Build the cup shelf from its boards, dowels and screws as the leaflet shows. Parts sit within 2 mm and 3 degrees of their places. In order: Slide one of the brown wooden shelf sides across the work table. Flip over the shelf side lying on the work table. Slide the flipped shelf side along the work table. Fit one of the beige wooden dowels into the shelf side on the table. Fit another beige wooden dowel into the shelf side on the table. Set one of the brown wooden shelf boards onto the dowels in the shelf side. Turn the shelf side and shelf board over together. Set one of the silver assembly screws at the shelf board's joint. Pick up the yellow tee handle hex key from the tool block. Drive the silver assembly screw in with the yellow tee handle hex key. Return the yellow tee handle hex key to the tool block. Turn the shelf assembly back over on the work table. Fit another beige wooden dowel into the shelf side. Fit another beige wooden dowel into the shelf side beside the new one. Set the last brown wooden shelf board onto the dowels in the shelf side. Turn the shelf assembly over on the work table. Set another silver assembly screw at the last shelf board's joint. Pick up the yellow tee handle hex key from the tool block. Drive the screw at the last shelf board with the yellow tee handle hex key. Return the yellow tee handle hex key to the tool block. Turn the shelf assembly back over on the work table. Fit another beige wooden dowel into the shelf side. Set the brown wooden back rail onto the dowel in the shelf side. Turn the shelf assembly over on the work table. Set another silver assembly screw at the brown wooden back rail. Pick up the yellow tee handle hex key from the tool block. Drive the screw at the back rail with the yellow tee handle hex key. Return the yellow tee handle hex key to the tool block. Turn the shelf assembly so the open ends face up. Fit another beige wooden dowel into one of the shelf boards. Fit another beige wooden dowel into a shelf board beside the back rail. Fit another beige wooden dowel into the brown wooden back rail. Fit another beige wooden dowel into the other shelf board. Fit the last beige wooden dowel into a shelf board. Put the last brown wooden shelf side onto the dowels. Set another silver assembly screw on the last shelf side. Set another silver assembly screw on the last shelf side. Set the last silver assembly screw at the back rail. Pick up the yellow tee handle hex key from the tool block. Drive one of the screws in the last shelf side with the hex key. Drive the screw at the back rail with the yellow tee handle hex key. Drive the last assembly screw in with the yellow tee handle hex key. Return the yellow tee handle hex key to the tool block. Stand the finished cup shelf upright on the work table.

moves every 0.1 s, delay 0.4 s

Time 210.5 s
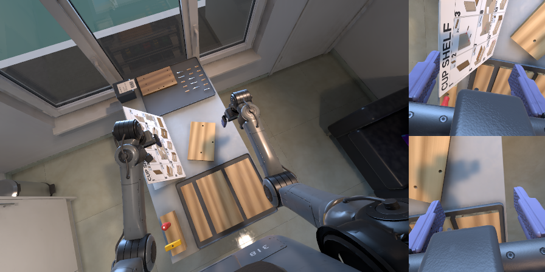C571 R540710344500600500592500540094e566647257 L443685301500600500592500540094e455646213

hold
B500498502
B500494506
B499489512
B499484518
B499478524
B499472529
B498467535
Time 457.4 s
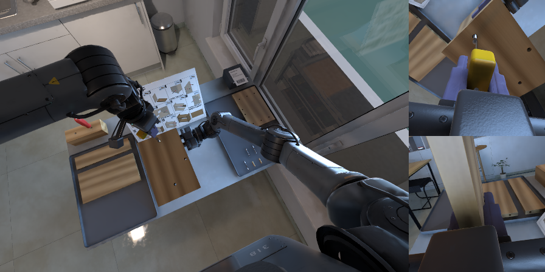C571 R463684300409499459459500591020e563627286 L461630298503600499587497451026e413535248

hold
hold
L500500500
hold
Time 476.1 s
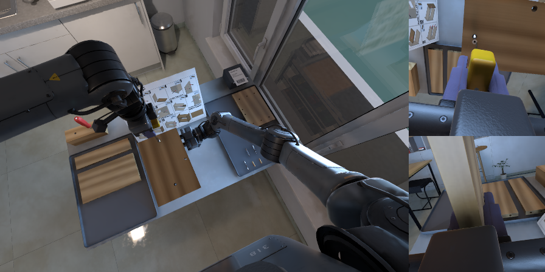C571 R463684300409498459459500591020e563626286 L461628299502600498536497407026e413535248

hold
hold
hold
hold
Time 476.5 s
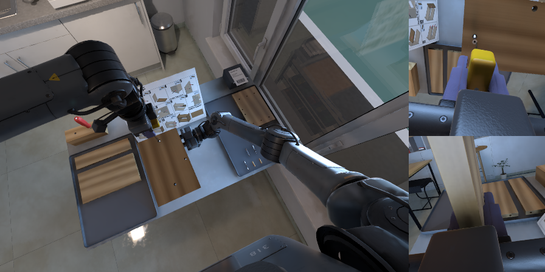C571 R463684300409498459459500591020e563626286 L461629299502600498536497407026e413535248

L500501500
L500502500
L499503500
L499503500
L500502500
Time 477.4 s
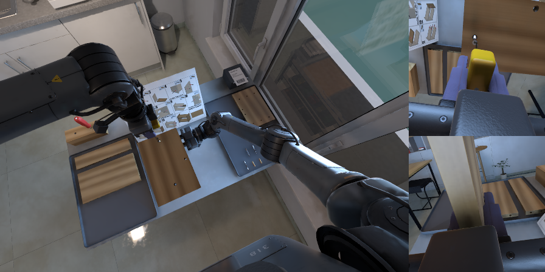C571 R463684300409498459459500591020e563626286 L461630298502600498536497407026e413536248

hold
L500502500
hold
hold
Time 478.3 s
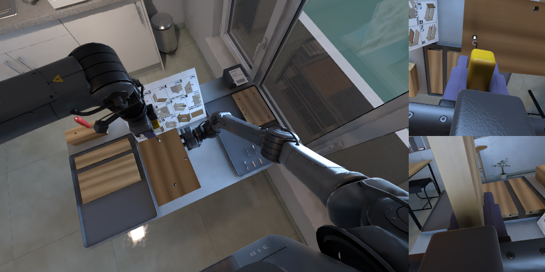C571 R463684300409498459459500591020e563627286 L461630299502600497536497407026e414536249

hold
L500500500
L500500500
L499500499
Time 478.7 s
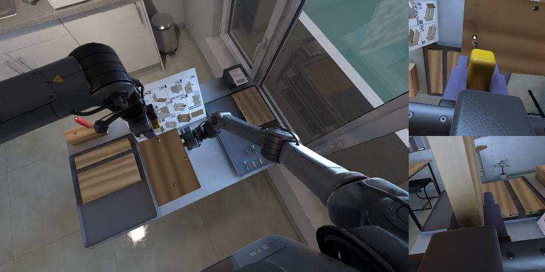C571 R463684300409498459459500591020e563627286 L461630299502600497536497407026e414536249

L499499499
L499499499
hold
L499500500
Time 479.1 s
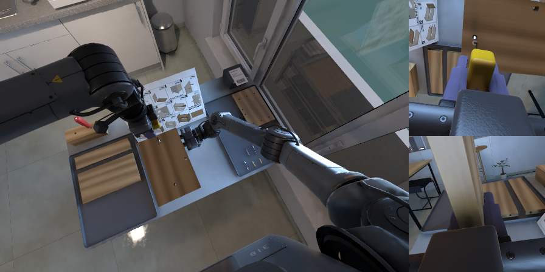C571 R463684300409498459459500591020e563627286 L461630298502600498536497407026e413536248

hold
hold
hold
L500501501
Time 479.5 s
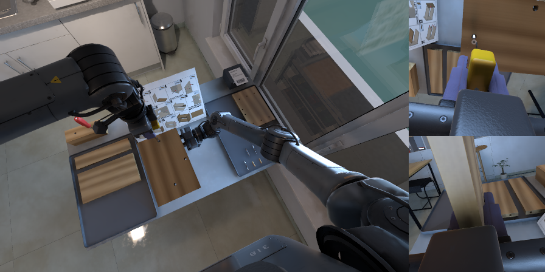C571 R463684300409498459459500591020e563626286 L461630298502600498536497407026e413536248

L500502501
L500503500
L500503500500502500500
L500503500500505500500
L500502499500508500500
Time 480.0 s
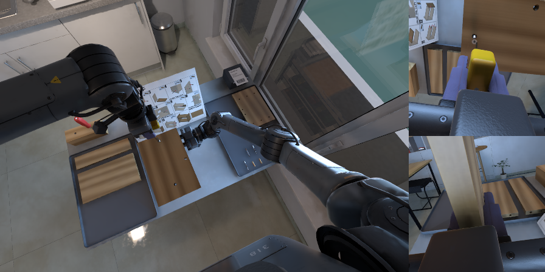C571 R463684300409498459459500591020e563626286 L461630298502600498536497407026e413536248

L500502499500509500500
L500502499500509500500
L500502499500510500500
L500502499500510500500
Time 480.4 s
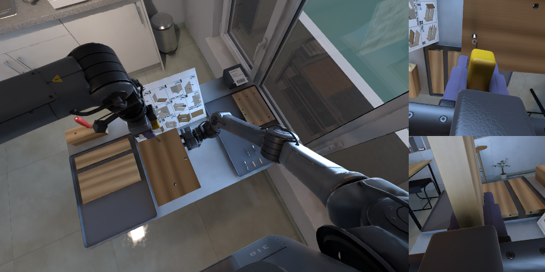C571 R463684300409498459459500591020e563627286 L461630298502600497533497406026e413536248

L500502499500509500500
L500503499500509500500
L500503499500509500500
L500502499500509500500
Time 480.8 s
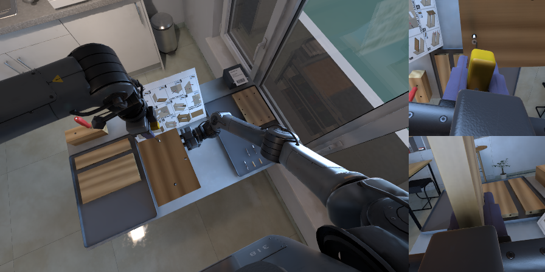C571 R463684300409498459459500591020e563627286 L461630298501600497519497402026e414535248

L500502499500510500500
L500502499500508500500
hold
L500501499
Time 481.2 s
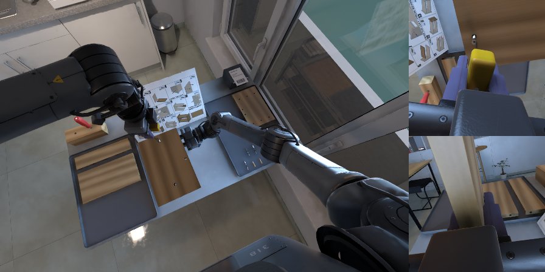C571 R463684300409498459459500591020e563627286 L461630298501600497506497400026e414535248

hold
L499500500
L499499500
hold
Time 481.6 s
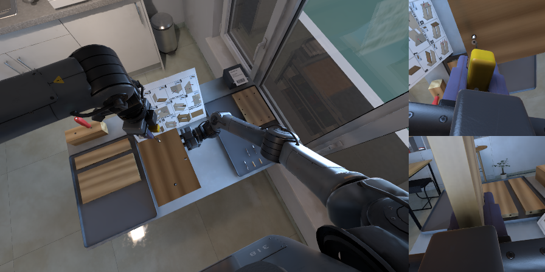C571 R463684300409498459459500591020e563627286 L461630298501600497495497400026e414534248

L500499501
hold
hold
hold
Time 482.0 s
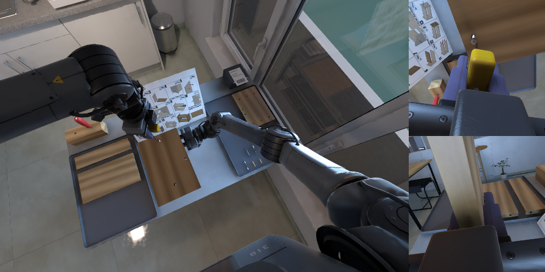C571 R463684300409498459459500591020e563626286 L460630298501600497495497400026e414534248

hold
L500500500
L500502501
hold
L500503500
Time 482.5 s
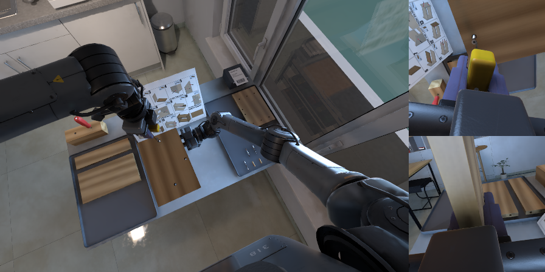C571 R463684300409498459459500591020e563626286 L461630298501600497495497400026e414534248

L500503500500498500500
L500502500500494500500
L500502500500492500500
L500502499500491500500
L500502499500491500500
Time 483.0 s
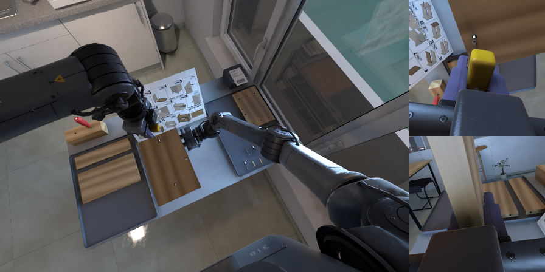C571 R463684300409498459459500591020e563626286 L461630299501600497495497400026e415534249

L500502500500491500500
L500503500500490500500
L500502499500490500500
L500502499500491500500
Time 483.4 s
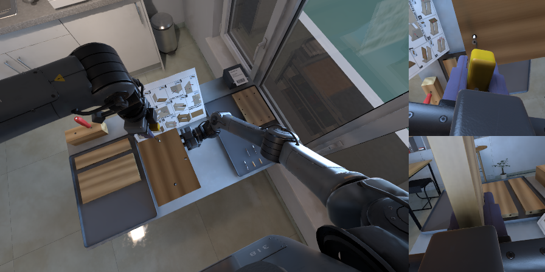C571 R463684300409498459459500591020e563626286 L461630299501600497506497400026e414535249

L500502500500491500500
L500502500500491500500
L500503500500491500500
L500502499501493500500
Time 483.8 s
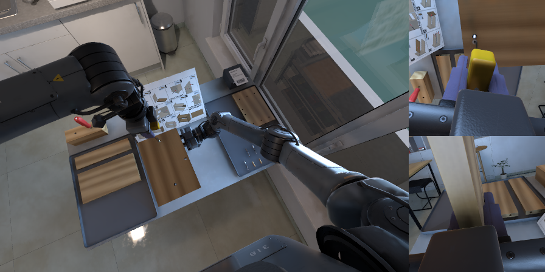C571 R463684300409498459459500591020e563627286 L461630299501600497520497402026e414536249

hold
L500501499500499500500
hold
L500500500
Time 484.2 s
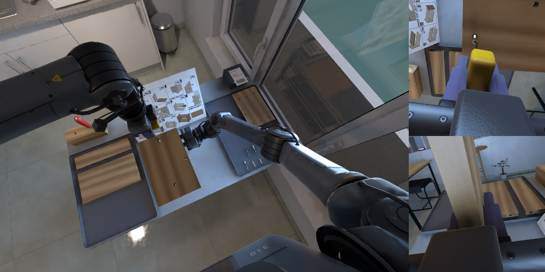C571 R463684300409498459459500591020e563626286 L461630299502600497533497406026e413537249

L501500500
L501499501
L501499501
hold
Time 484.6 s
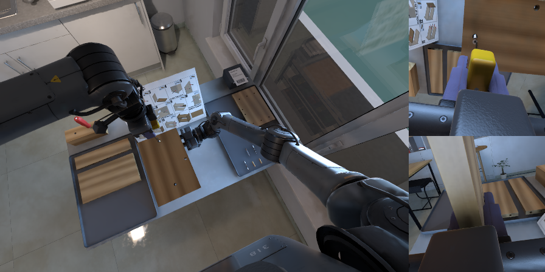C571 R463684300409498459459500591020e563627286 L461630298502600498536497407026e413538248

hold
L500500500
hold
L500501500
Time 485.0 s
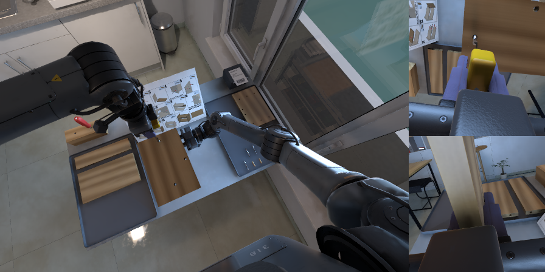C571 R463684300409498459459500591020e563626286 L461630299502600497536497407026e413538249

L500502501
L499502501
L499503500
L499503500500502500500
L499502500500506500500
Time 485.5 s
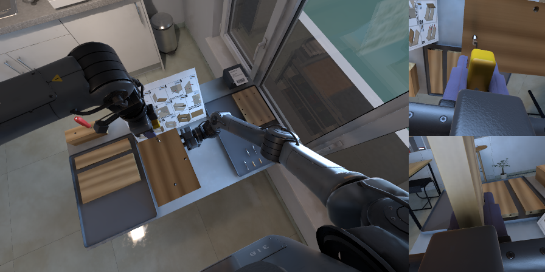C571 R463684300409498459459500591020e563626286 L461630299502600498536497407026e413538249

L499502500500508500500
L499502499500509500500
L500502499500509501500
L500502500500509501500
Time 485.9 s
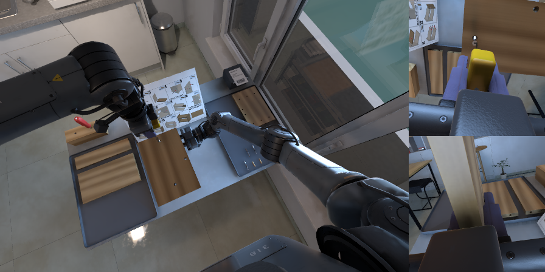C571 R463684300409498459459500591020e563627286 L461630299502600497535497406026e413538249

L499502500500509500500
L499502500500509500500
L499502500500510500500
L499502499500510500500
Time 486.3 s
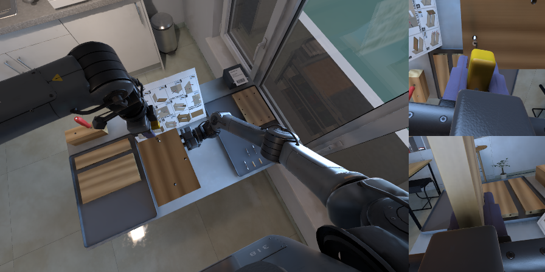C571 R463684300409498459459500591020e563627286 L461630299502600497523497403026e413537249

L499502499500509500500
L500502499500509501500
L500502500500507501500
L500501500
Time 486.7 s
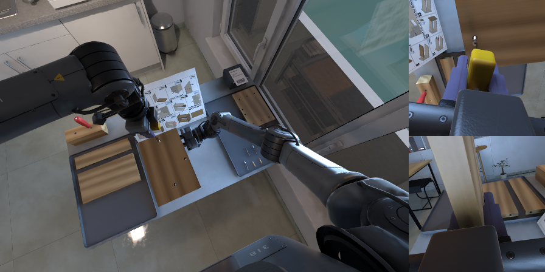C571 R463684300409498459459500591020e563627286 L461630299501600497509497400026e414537249

L500501499500501500500
L500500499
hold
L499499500
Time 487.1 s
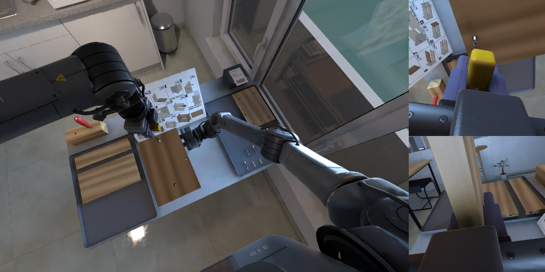C571 R463684300409498459459500591020e563627286 L461630299500600497496497400026e415536249

L500499500
hold
hold
hold
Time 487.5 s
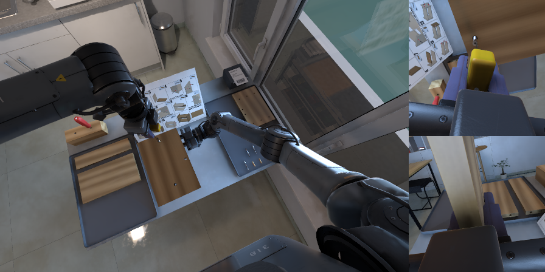C571 R463684300409498459459500591020e563627286 L461630299500600497496497400026e414536249

hold
hold
hold
L500501500
L500503500
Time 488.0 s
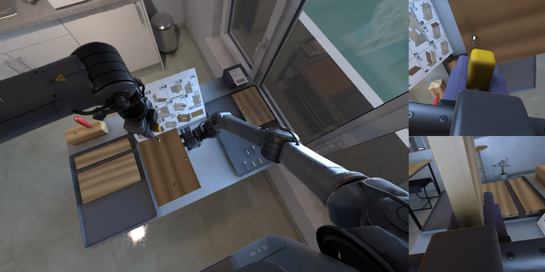C571 R463684300409498459459500591020e563626286 L461630299500600497495497400026e414536249

L500503500
L499503500500498500500
L499503500500494500500
L500502500500492500500
L500502500500491500500
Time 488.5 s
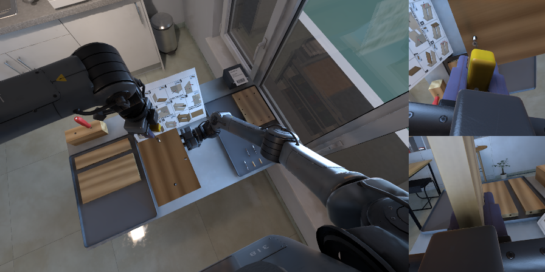C571 R463684300409498459459500591020e563626286 L461630299500600497496497400026e415536249

L499502500500491500500
L499502500500491500500
L500502500500490500500
L500502500500490500500
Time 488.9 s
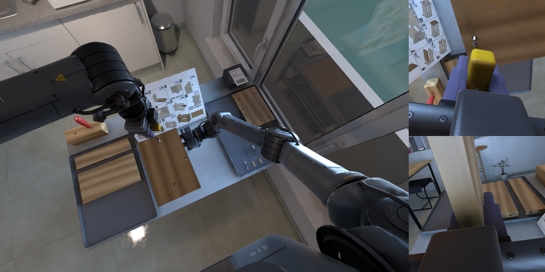C571 R463684300409498459459500591020e563626286 L461630299501600497503497400026e414536249

L499502500500491500500
L499502500500491500500
L500502500500491500500
L501502500500491501500
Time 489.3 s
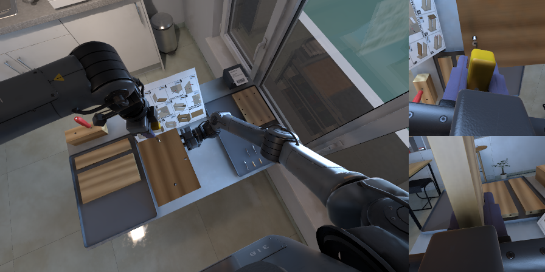C571 R463684300409498459459500591020e563626286 L461630299501600497517497401026e413538249

L500502500500493501500
L500502500
L500501500
hold
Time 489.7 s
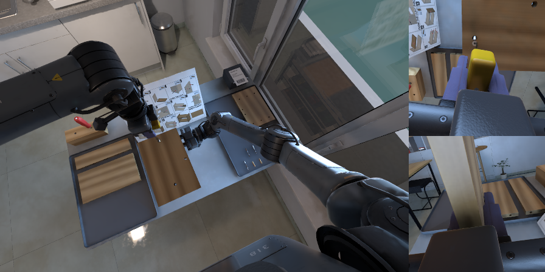C571 R463684300409498459459500591020e563626286 L461630299502600497530496405026e413539249

L500500500
L500499500
hold
L500499499
hold
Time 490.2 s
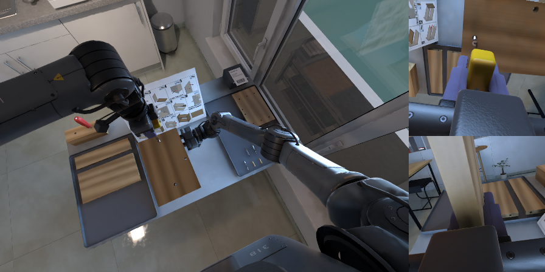C571 R463684300409498459459500591020e563626286 L461630299501600497536497407026e413539249

hold
hold
hold
hold
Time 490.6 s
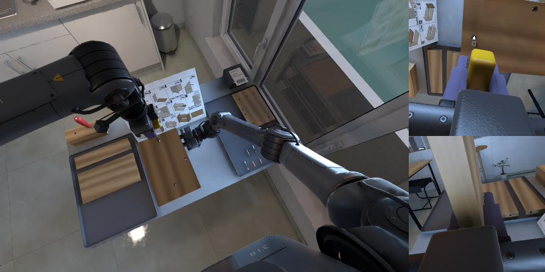C571 R463684300409498459459500591020e563626286 L462630298501600497536497407026e413539249

L500501501
L500503501
L500503500
L500503498501502500500
L500503499500505500500
L498503499500508499500
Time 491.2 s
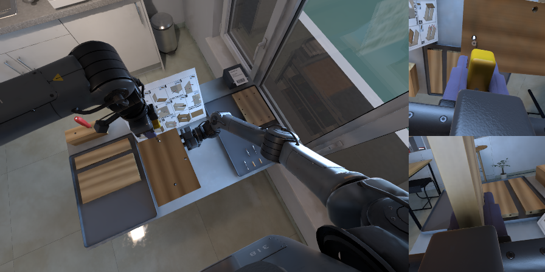C571 R463684300409498459459500591020e563626286 L461630299501600497536497407026e413539249

L500502499500509500500
L499502499500509500500
L499502499500510500500
L500502500500509500500
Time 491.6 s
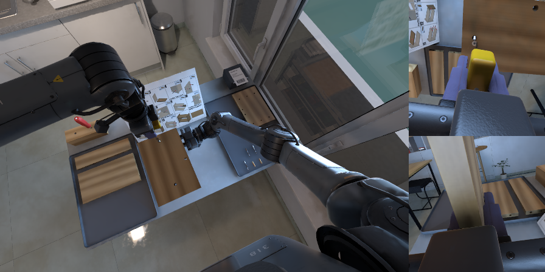C571 R463684300409498459459500591020e563627286 L462630299501600497533497406026e413539249

L500502500499509500500
L499502500499510500500
L499503499500510500500
L501503499500509501500
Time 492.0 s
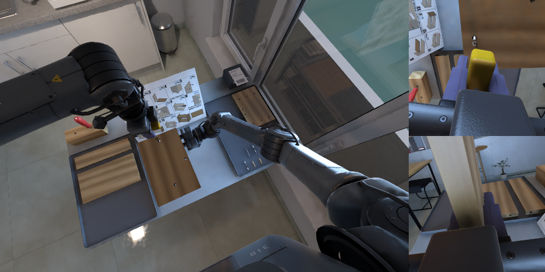C571 R463684300409498459459500591020e563626286 L461630299502600498519497402026e413538249

L500502499500509501500
L499502499500507500500
hold
L500501499
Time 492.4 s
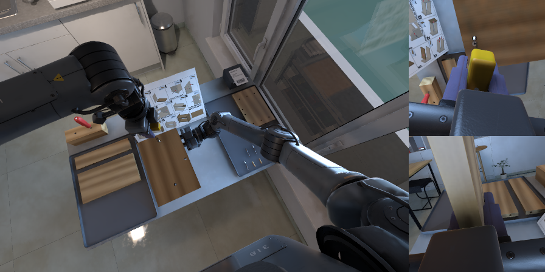C571 R463684300409498459459500591020e563627286 L461630299501600497505497400026e413538249

L500501499
L499500499
hold
L499500499
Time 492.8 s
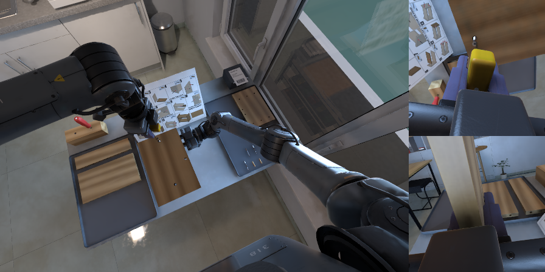C571 R463684300409498459459500591020e563626286 L461630299501600497496497400026e414537249

L499499499
hold
hold
L500500500
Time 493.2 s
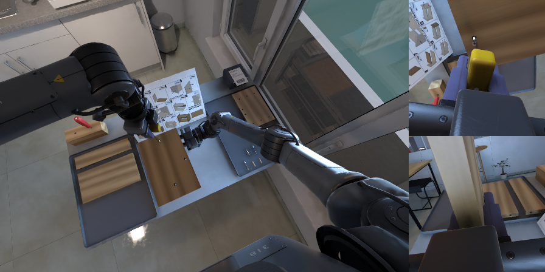C571 R463684300409498459459500591020e563626286 L461630298501600497496497400026e413537249

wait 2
L499501500
L500502500
L500503500
L500503500500498500500
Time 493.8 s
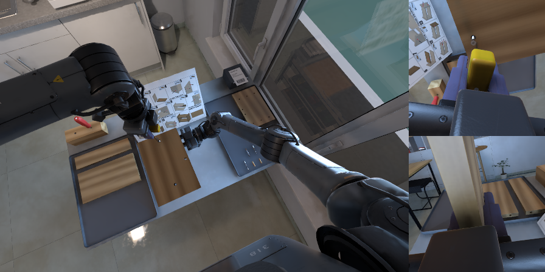C571 R463684300409498459459500591020e563626286 L461630298501600497496497400026e413537249

L500503500500495500500
L500503500500492500500
L500502500500491500500
L500502499500491500500
L500502499500491500500
L500502500500490500500
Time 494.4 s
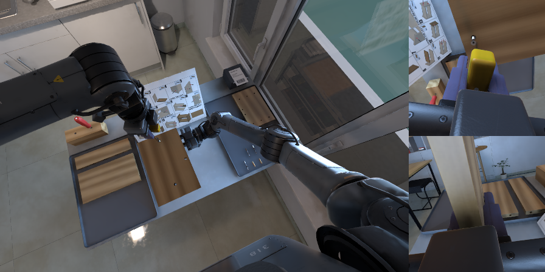C571 R463684300409498459459500591020e563626286 L461630298501600497499497400026e413538249

L500502500500490500500
L500502500500491500500
L500502500500491500500
L500502500500491500500
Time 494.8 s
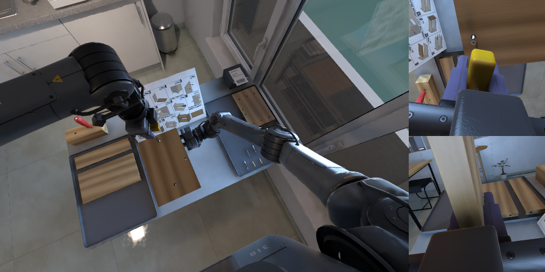C571 R463684300409498459459500591020e563626286 L461630298501600497513497401026e413539249

L500502500500491500500
L500502500500493500500
hold
L499501500
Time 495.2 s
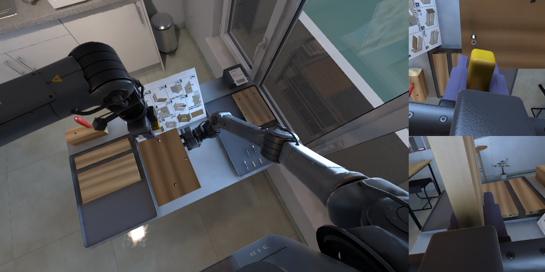C571 R463684300409498459459500591020e563626286 L461630298501600497527497404026e412540249

hold
L500500500
L499499500500499500500
hold
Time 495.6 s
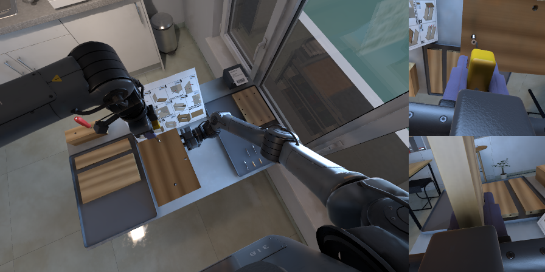C571 R463684300409498459459500591020e563626286 L461630298501600497536497407026e412540249

hold
hold
hold
hold
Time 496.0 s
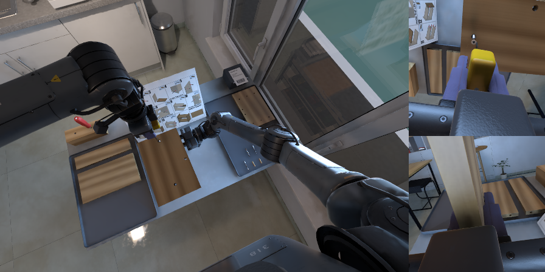C571 R463684300409498459459500591020e563626286 L461630298502600497536497407026e412540249

hold
L499501501
hold
L500502500
L499503500
L499502500500502500500
L499502500500506500500
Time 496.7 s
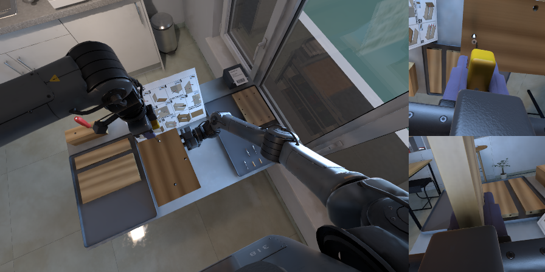C571 R463684300409498459459500591020e563626286 L461630298502600497537497407026e412540249

L499502499501509500500
L499502499501509500500
L499502499500509500500
L500503499500509501500
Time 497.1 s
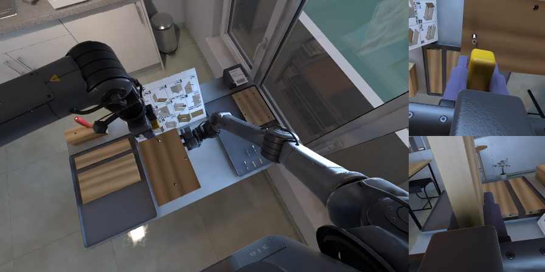C571 R463684300409498459459500591020e563627286 L461630298502600497535496407026e412541249

L500502499500509501500
L499503499500509500500
L499502499500509500500
L500503500499510501500
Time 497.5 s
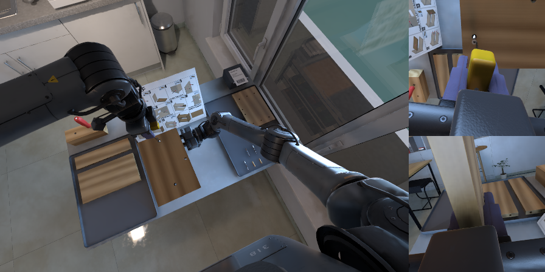C571 R463684300409498459459500591020e563627286 L461630298502600497523497403026e411540248

L500502500499510501500
L499502499500509500500
L499502499500507500500
hold
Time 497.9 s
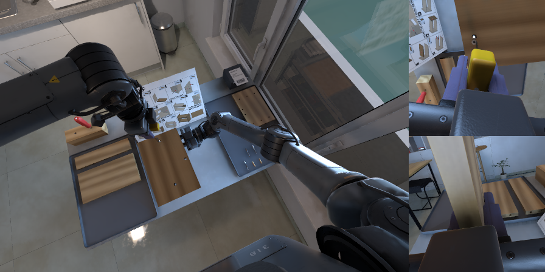C571 R463684300409498459459500591020e563627286 L461630298501600498509497400026e412539248

L500501500
hold
L499500499
L499499499
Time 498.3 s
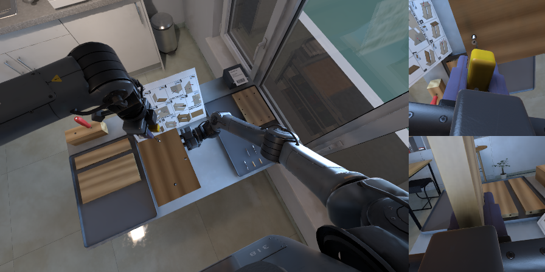C571 R463684300409498459459500591020e563627286 L461630298501600497496497400026e413539249

L499499500
hold
L499500500
hold
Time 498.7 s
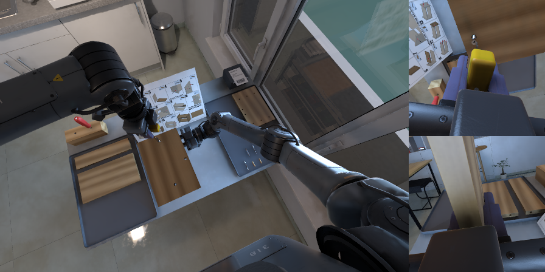C571 R463684300409498459459500591020e563627286 L461630298500600497496497400026e413539249

hold
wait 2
L500501501
L500502501
L500503501
